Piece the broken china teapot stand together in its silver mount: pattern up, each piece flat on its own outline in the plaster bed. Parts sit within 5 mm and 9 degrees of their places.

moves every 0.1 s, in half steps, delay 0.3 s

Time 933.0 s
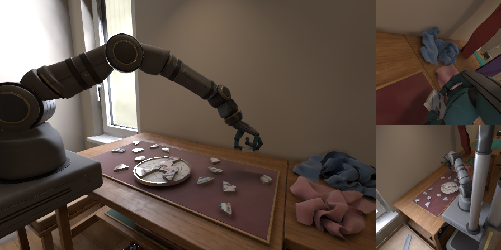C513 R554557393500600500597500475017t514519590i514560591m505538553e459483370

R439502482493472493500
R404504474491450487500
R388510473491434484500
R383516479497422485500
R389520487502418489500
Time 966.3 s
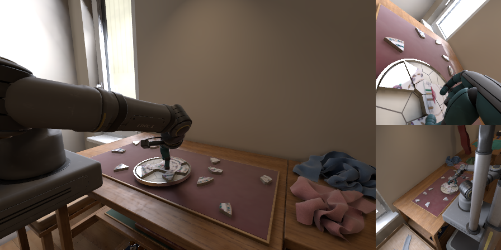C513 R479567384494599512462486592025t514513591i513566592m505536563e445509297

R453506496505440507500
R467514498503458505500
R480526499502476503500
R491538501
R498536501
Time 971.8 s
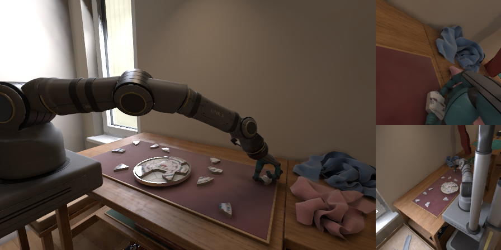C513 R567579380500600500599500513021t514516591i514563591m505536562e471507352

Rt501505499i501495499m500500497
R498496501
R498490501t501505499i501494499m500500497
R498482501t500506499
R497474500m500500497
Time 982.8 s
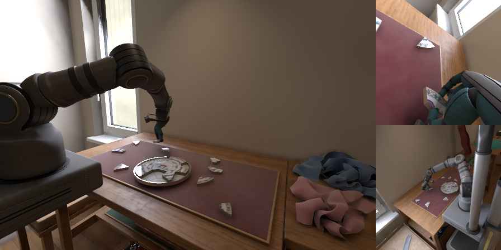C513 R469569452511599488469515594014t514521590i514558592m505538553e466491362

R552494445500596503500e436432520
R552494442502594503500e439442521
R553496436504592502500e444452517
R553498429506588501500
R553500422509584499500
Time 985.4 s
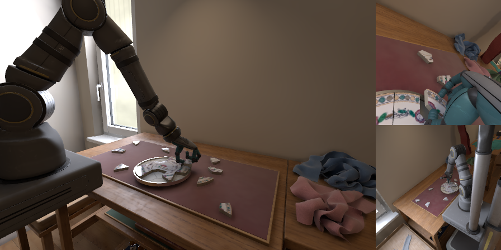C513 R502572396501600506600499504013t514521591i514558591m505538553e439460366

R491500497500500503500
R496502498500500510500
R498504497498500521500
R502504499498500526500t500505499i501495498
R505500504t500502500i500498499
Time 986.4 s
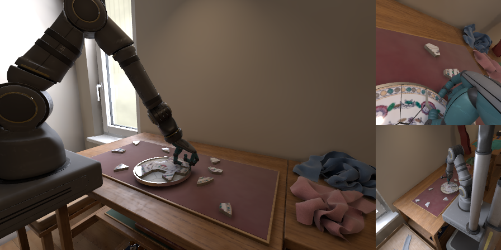C513 R499574396488599506599512504014t514521591i514558591m505538553e438461369

Rm500499504
R500498500m500499506
R500486500t500499500m500499506
R502472503500498500500t500498500i499502500m500500505
R522470514499490498500t500495500i499505500
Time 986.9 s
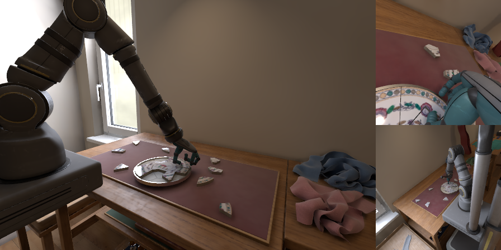C513 R499574396488599507599512504019t513517590i514562591m505537554e438461369

R548480530498478497500m500500502
R576494547498462494500
R596502560498450494500
R598504561499442491500
R595506556500440490500
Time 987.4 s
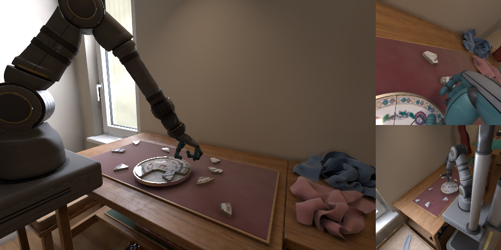C513 R504569399488599505599511513026t513513590i513566591m505536562e442462364

R581508546502440489500
R567510536502440489500
R547510526502444489500
R532512514503450491500
R517514507504462492500
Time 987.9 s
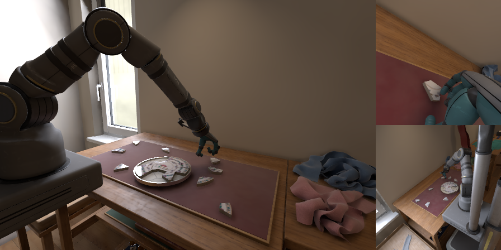C513 R523570410493600499587507549027t514512590i513566591m505536562e458475353

R509514503504472495500
hold
hold
hold
hold
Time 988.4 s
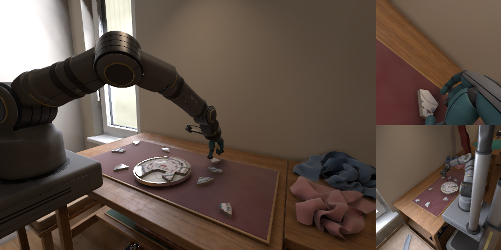C513 R530573414499600500565501576027t514512590i513566591m505536562e466491342

hold
hold
R498502501
hold
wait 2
R501510502
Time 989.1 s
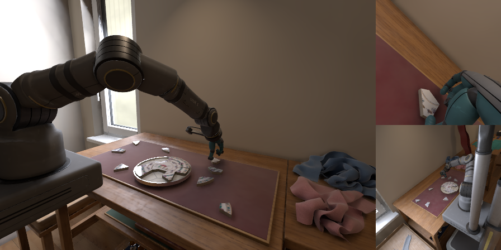C513 R530574414500600500563500578027t514512590i513566591m505536562e467493341

R502520503500498500500
R502526503
R501524502t500502500i500498500
R500518500
R500510500
R500504500t500501500i500498500
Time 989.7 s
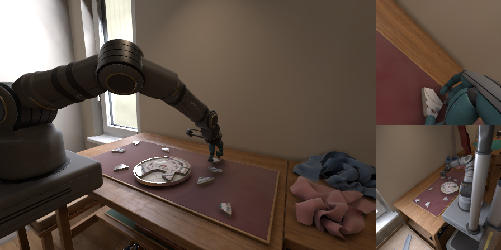C513 R530577415500600500562500578027t513512590i513566591m505536562e468495342

Rt500504499i501496499m500500498
Rt500499500i500499500m500500501
Rt500502500i500497500m500500499
Rt500504499i500496499m500500497
Rt500504499m500500497
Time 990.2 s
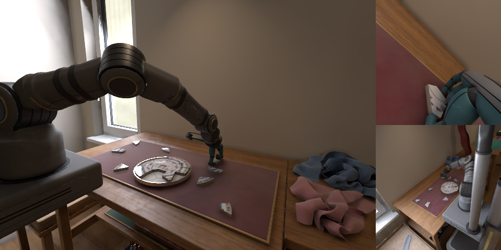C513 R530579414500600500562500578022t513515590i514563591m505536562e468496343

R498494501t500503500m500500497
R498488501m500500497
R500478500t501503500i501496500
R501472502t501504499m500500498
R501472502m500500498
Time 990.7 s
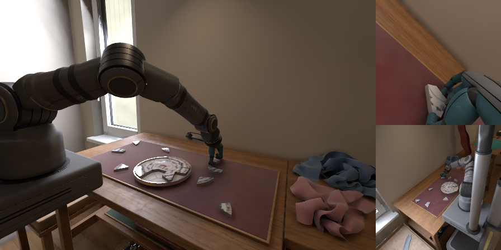C513 R530579414500600500562500578020t513516590i514561591m505536558e468496343

R501476502t500504499i500495499m500501498
R500484500
Rt500504499m500501499
hold
Ri501495498m500500499
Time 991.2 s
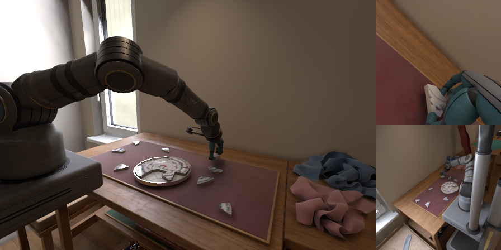C513 R530574415500600500562500578020t514517590i514561592m505537555e467493342

Rt500505499
R497498500m500500499
R479494488502496499500e494490477
R459490473503492498500e484478455
R431484453507484495500i501494499
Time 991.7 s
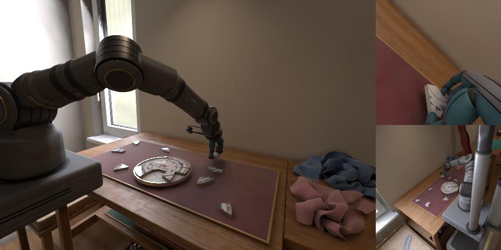C513 R530573415500600500562500578020t514517591i514561591m505538554e467492342

R412480440509480496500i501494498
R400484433510478498500t501506498i501493498
R396490431510478498500
R396498431510476498500t500506498
R398500430510476498500
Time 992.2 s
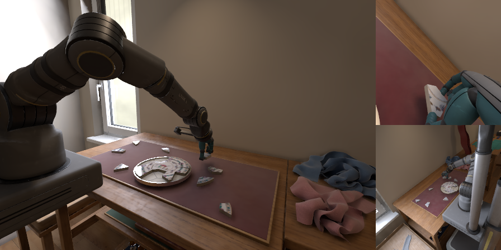C513 R518570406502600505554495584020t514517591i514561591m505538553e462487331

R399502432510476500500
R401500435510476500500e414564387
R407500440510478500500
R418498445510480500500
R437502459507486500500
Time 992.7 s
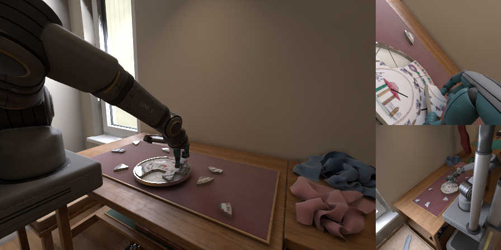C513 R493570389503599514537486592019t514517591i514561591m505538553e443490302

R457506469506490501500
R477506484
R490504492501496502500
hold
R501500502
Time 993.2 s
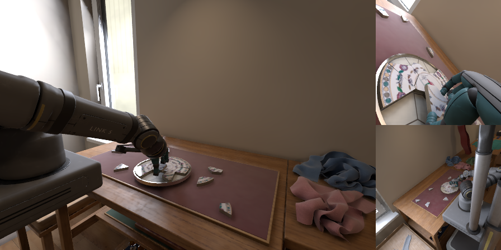C513 R480570381502598519528481594019t514517591i514561591m505538553e429499291

hold
R501502502
R501514502500500503500
R502526503
R503524505
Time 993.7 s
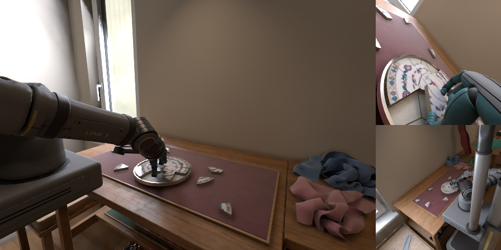C513 R479571380501598519527481594019t514517591i514561591m505538553e428501290

R505514507
R505504507
R503502505502500499500t500505499i501495499
R501500504t500502500i500498500
R500498503t500499500i500501500
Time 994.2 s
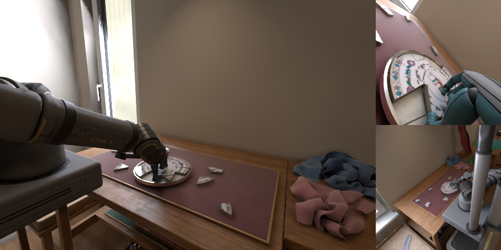C513 R479574381500598520527481594019t514517591i514561591m505538553e430503290

Rt500498500i500501500
Rt500498500i500502500
Rt500497500i500502500
Rt499496500i499504500
Rt499498500m500499504
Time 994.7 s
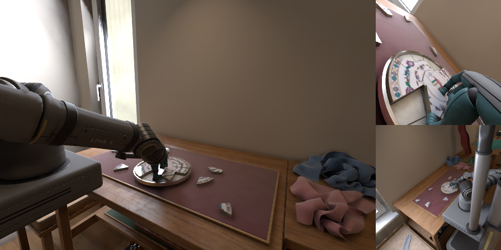C513 R479574381501598520527480594022t514515591i514562592m505538553e430503290

R501496502m500500505
R500480503m500500505
R502464503t500503500i500497500m500500506
R520464508498500504500t500503499i500497499
R546476514495502506500i500498500
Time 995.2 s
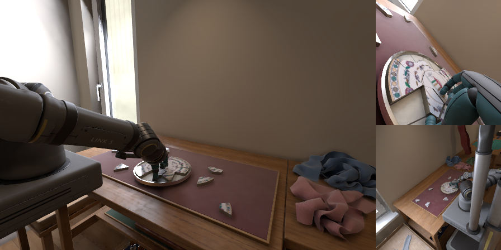C513 R479574381501598520527480594027t513512591i513566592m505537557e430503290

R578492521493504507500i500498499
R601500529491504509500t501500500i500500501e586510547
R613506533490504510500i500498499e594520558
R616510534488504511500i500501500
R614514535488506511500
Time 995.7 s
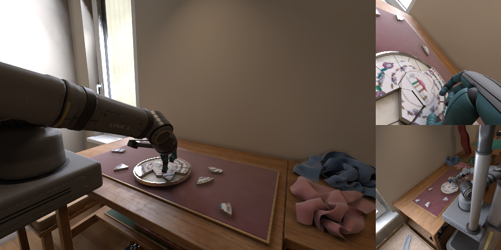C513 R488569384497598517529484594022t513515590i513563591m505537562e435500293

R612514534490506510500
R605508532490506510500
R594504527490504507500
R573510520493504505500
R551520513495504503500
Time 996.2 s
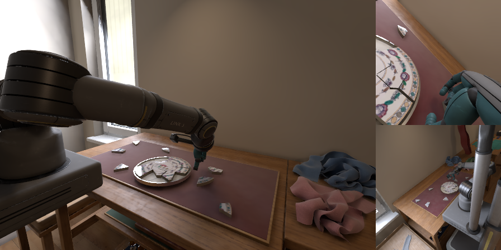C513 R514571391489599509533495594023t514515590i513564591m505537562e455505308

R527520508
hold
hold
R500500500
hold
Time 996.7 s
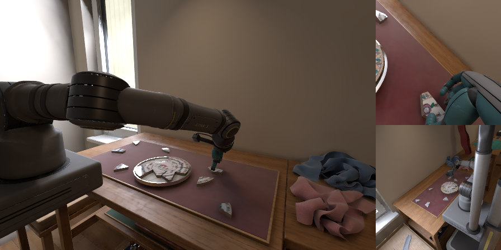C513 R526574394484599506535500594023t514515590i513564591m505537562e465510322

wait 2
R501512502
R502524503
R501528504500498500500
R500522503t500502500i500497500
R501516502t500501500i500498500
R500510500t500504499i501496499m500500498
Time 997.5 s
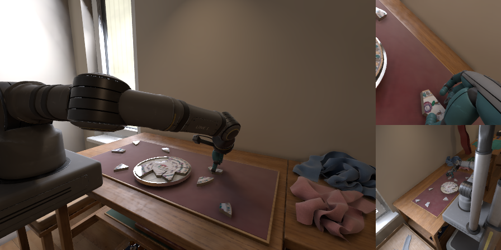C513 R527576394485599505535500594023t514515590i513564591m505537562e465511322

Rt500499500i500499500m500500501
R500502500t500501500i500498500m500499500
Rt500504499i500496499m500500498
Rt500505499i501495499m500500497
Rt500499501i500500501m500500501
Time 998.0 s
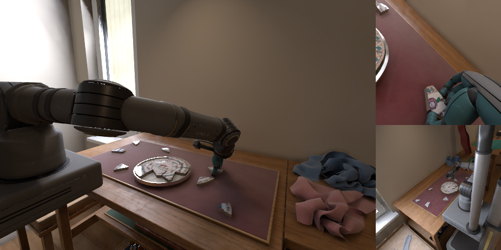C513 R527579394485599505534500594019t514517590i514561591m505537562e465513323

R498496501t500500501i500499500m500500502
R498490501t500503499i500497499m500500499
R498482501t501505498i501495498
R500474503t501506499i501494499m500500497e497492495
R501472502m500500497
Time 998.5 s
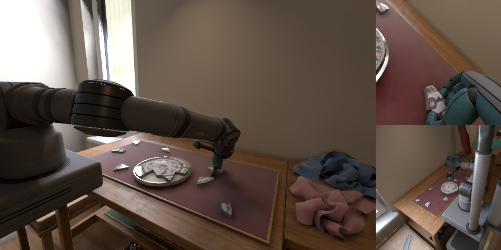C513 R527579394485599505534500594017t514518591i514559591m505537562e465513323

R501472502t500506499
R501478502t500507498i501494498m500500497
Ri501493498
R501494502m500500498
Rm500500498
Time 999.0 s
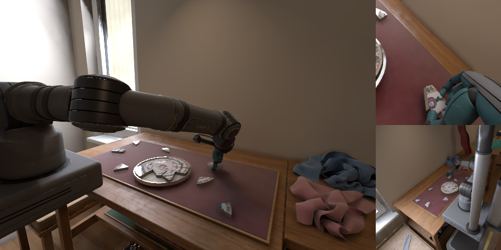C513 R527574394485599505534500594015t514519591i514558592m505537557e465511322

hold
hold
R476490507500504500500i501493497m500501499
R447482515499506498500
R410480521497510500500
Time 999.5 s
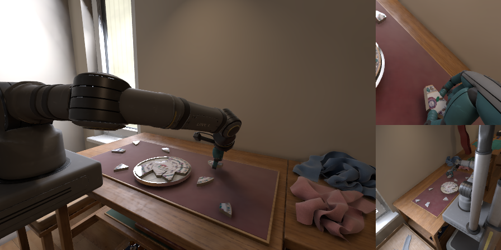C513 R527573394485599505534500594015t514520591i514558592m505537554e465510323

R385488527498512501500e463430460
R368494531498512501500e462422473
R363498535500512503500
R364500536500512503500
R369502536500512503500
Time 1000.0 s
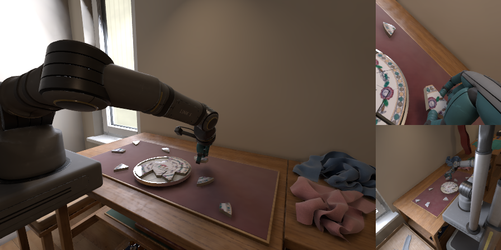C513 R511570398486599505540501591015t514520591i514558592m505538553e460500317

R379500533500512503500
R395500527500510503500
R420504522500508503500
R445508516498506501500
R472508509
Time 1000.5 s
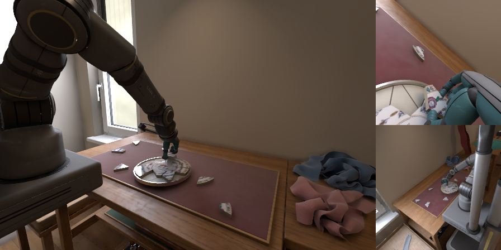C513 R482570406486599506549502587015t514520591i514558592m505538553e452477323

R489504505
hold
R500500500
hold
hold
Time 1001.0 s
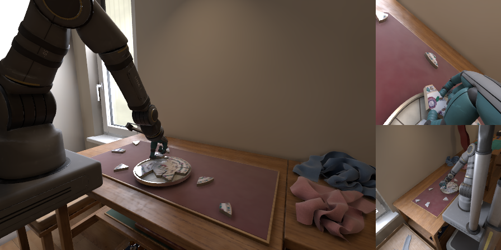C513 R473571409486599506552503585015t514520591i514558592m505538553e446464338

R500502500
R503504500
R503510500
R503514498
R502512496
R503506491
R503502491
